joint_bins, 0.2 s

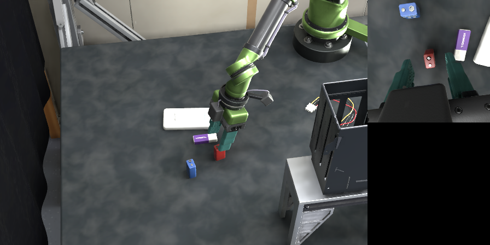R joints -7 37 -6 87 -19 51 22, 527 -1 82, 21 -12 -97, -49 -87 0, 50. Camera 1307 533 1272, -49 -41 -77, -61 79 -3

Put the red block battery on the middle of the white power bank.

128 128 128 128 128 127 129 135
